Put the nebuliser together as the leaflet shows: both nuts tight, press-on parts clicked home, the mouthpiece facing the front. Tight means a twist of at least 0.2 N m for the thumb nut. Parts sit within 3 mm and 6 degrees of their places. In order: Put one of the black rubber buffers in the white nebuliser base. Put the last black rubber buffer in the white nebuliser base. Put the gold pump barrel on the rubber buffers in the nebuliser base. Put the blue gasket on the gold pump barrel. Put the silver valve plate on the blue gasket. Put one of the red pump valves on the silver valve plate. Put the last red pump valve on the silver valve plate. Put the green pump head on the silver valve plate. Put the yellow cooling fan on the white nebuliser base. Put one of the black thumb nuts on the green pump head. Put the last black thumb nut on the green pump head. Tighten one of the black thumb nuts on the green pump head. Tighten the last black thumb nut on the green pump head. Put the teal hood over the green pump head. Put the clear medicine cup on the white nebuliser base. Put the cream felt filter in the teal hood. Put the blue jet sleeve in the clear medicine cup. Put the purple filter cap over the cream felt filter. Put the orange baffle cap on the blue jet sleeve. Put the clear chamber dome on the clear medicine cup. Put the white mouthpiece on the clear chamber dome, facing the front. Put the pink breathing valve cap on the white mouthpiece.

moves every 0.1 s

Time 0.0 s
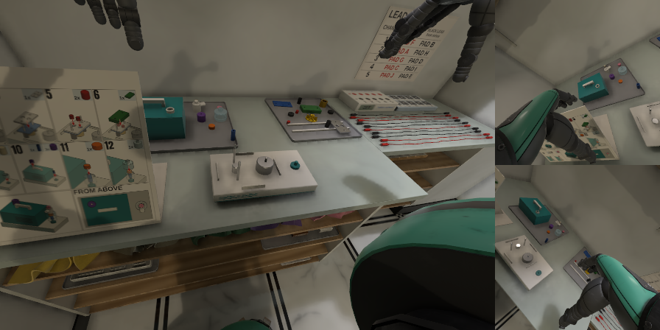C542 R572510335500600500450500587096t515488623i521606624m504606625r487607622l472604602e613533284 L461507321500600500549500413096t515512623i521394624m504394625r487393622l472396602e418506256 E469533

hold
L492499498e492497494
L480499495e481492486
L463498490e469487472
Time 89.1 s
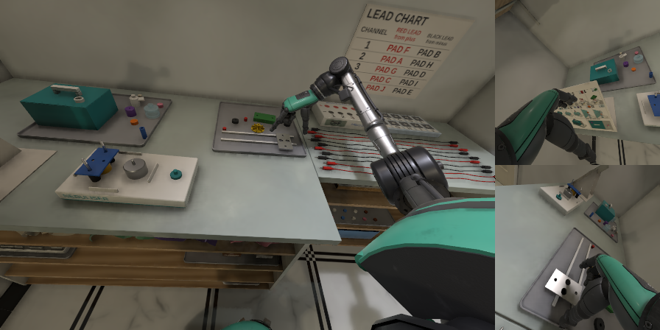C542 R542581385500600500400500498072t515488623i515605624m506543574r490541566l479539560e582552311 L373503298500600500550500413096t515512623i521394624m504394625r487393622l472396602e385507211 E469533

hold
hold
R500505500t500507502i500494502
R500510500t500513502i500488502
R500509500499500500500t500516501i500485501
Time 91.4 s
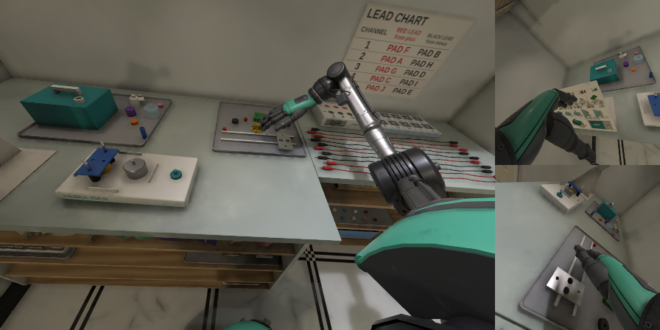C542 R542584385500600499400500498019t559598580i522627612m504636616r483637605l459617591e582553311 L373503298500600500550500413096t515512623i521394624m504394625r487393622l472396602e385507211 E469533

Rt476459507i495423513m502408466r507404479l516427494
Rt469457495i499449501m502440454r506426453l517432467
Rt476471493r504470453l518465457
Rt486485496l507494474
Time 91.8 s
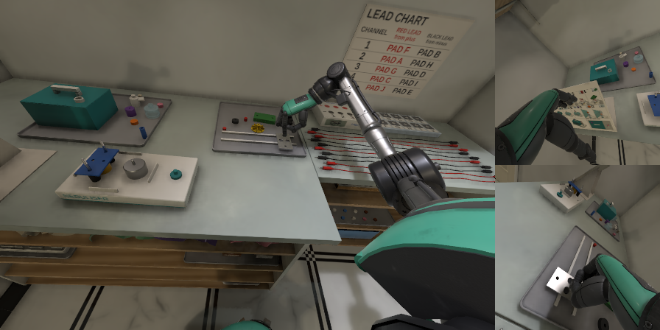C542 R542584385500600499400500498000t528551583i517554626m506544581r490540574l478539570e582553311 L373503298500600500550500413096t515512623i521394624m504394625r487393622l472396602e385507211 E469533

Rt494494497i500497499m500499494r500500492l501499492
R500500498t497496498i500496499m500500495l500500497
R499499489i501496499
R498500480501501500500i501496499
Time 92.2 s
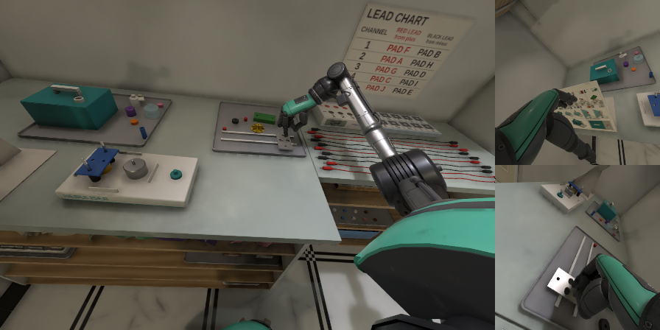C542 R542584383500600499400500498000t521545580i517550625m506544575r490540566l478539560e584554309 L373503298500600500550500413096t515512623i521394624m504394625r487393622l472396602e385507211 E469533

R498503477i500498500e524504482
R499505481
R499503489
hold
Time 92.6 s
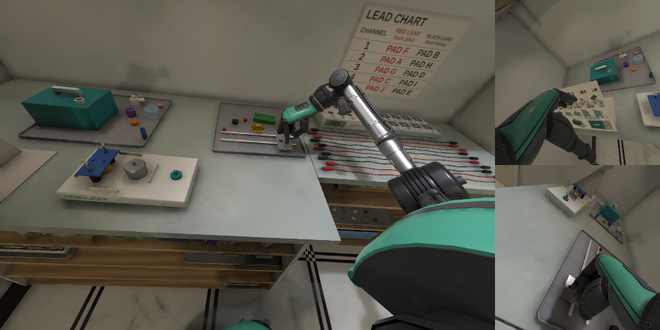C542 R541586376500600500400500499000t521544580i517547624m506544575r490540566l478539560e591556304 L373504298500600500550500413096t515512623i521394624m504394625r487393622l472396602e384507211 E469533

hold
hold
R500500500
R501501500
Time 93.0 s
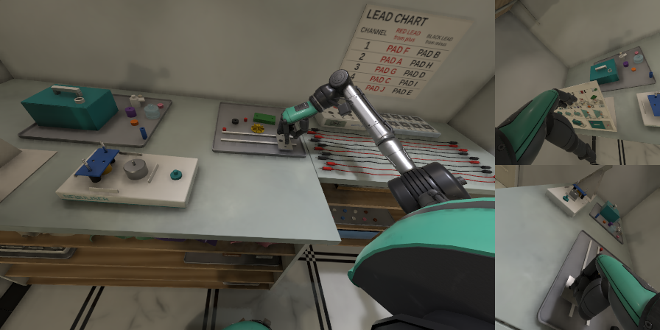C542 R541586376499600500400499499000t521544580i517547624m506544575r490540566l478539560e591556304 L373504298500600500550500413096t515512623i521394624m504394625r487393622l472396602e384507211 E469533

R501502501
R501504501
R500504500
R500505500
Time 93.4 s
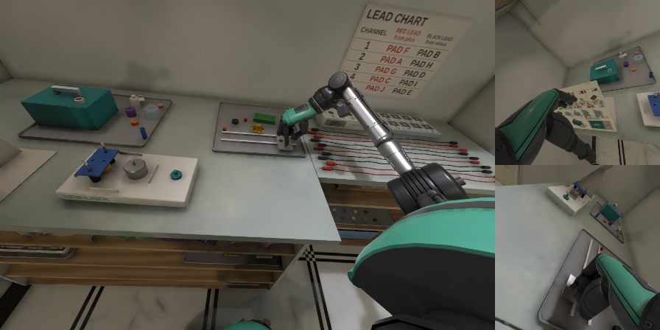C542 R542588376499600500400499499000t521544580i517547624m506544575r490540566l478539560e591556303 L373504298500600500550500413096t515512623i521394624m504394625r487393622l472396602e385507211 E469533

R500504500
R500505500
R500504499
R500505499
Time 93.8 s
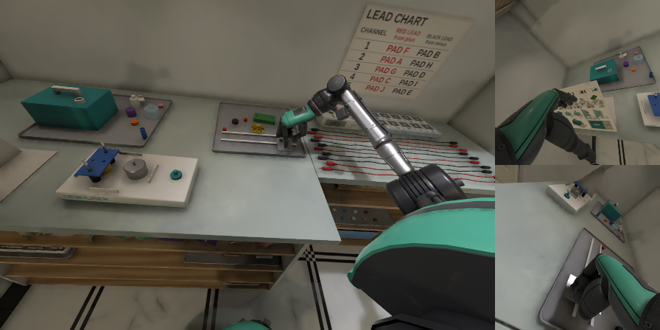C542 R541590376499600500400499499000t521544580i517546624m506544575r490540566l478539560e591557303 L373504298500600500550500413096t515512623i521394624m504394625r487393622l472396602e385507211 E469533

R500504500i500502501
R500499500
hold
Ri499503501
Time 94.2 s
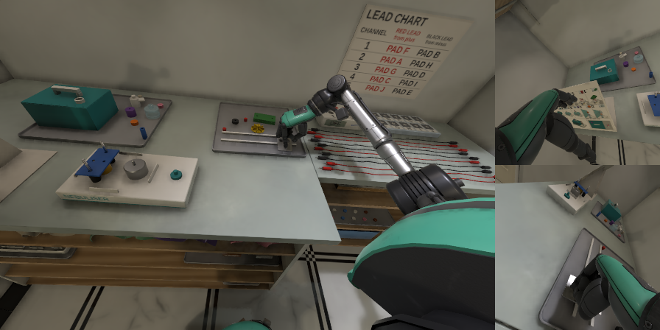C542 R541589376499600500400499499000t521544580i518547624m506544575r490540566l478539560e591557303 L373504298500600500550500413096t515512623i521394624m504394625r487393622l472396602e384507211 E469533

R501500500
hold
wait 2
R500501501
R500501501500499500500
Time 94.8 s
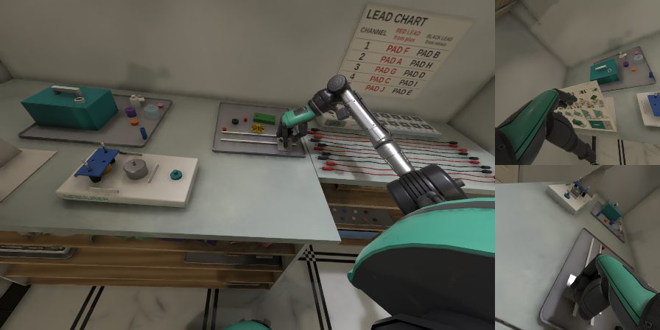C542 R542589376499600500400499499000t521544580i517548625m506544575r490540566l478539560e591557303 L373504298500600500550500413096t515512623i521394624m504394625r487393622l472396602e384507211 E469533

R500502500
R500502500i500501500
R500502502
R501501504
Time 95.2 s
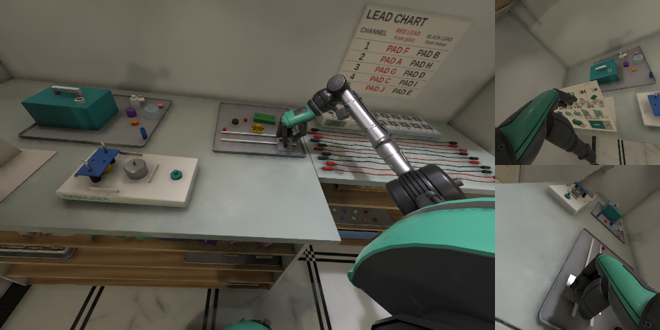C542 R541589377499600500400499498000t521544580i517548624m506544575r490540566l478539560e590557304 L373504298500600500550500413096t515512623i521394624m504394625r487393622l472396602e385507211 E469533

R502502505i500501500
R502502506i499500500
R501502506
R501502507
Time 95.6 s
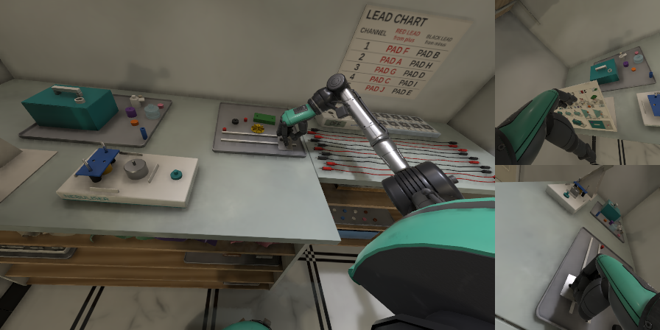C542 R542589379499600500400499498000t521544580i518546624m506544575r490540566l478539560e589557305 L373504298500600500550500413096t515512623i521394624m504394625r487393622l472396602e385507212 E469533

R501502508i499502501
R501502508i500502501
R500502507i500501501
R499503506i499503501
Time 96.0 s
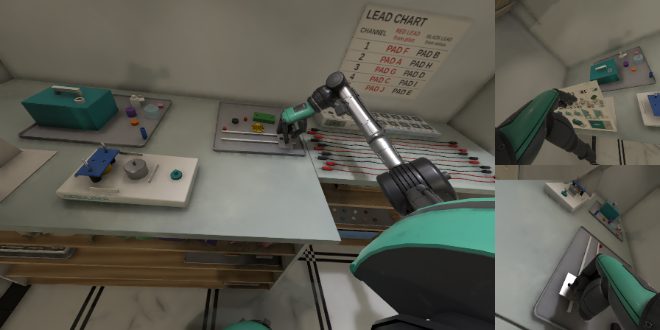C542 R542589382499600500400499498000t521544580i518545623m506544575r490540566l478539560e586556307 L373504298500600500550500413096t515512623i521394624m504394625r487393622l472396602e385507211 E469533

R498503505i499505501
R498502504i499505501
R499502503
hold
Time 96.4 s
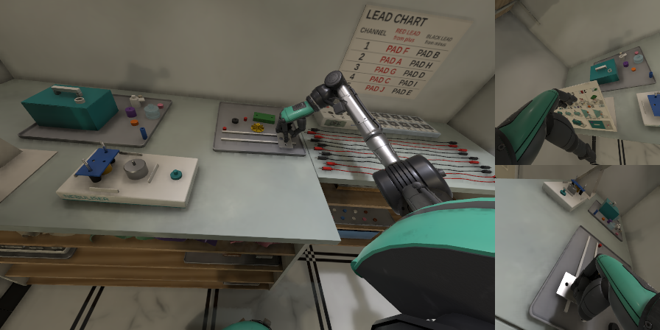C542 R542589383499600500400499498000t521544580i518544623m506544575r490540566l478539560e585556308 L373504298500600500550500413096t515512623i521394624m504394625r487393622l472396602e384507211 E469533

Ri499506502
hold
Ri499507502
Ri498507502
R500501503
R501496508i498508502
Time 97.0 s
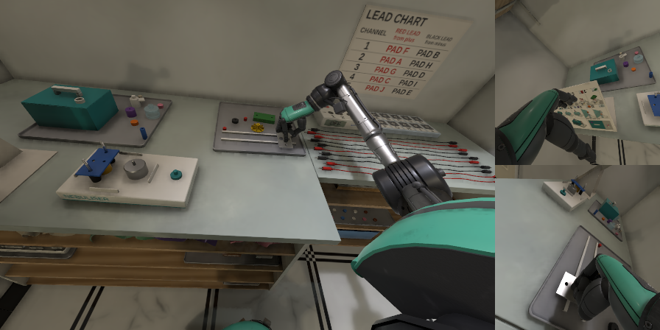C542 R542589383500600500400500498000t521544580i518546624m506544575r490540566l478539560e584556309 L373504298500600500550500413096t515512623i521394624m504394625r487393622l472396602e384507211 E469533

R502492514i498508502
R502491518500500501500i499504501
R502493517i500501500
R502496510500500500500i500499500
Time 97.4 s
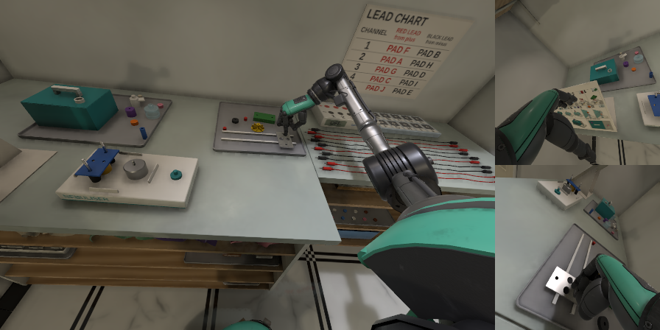C542 R543586389499600500400499498000t521544580i517548625m506544575r490540566l478539560e578551313 L373504298500600500550500413096t515512623i521394624m504394625r487393622l472396602e385507211 E469533

Ri500501500
Ri500501500
hold
Rt500500501i500501501
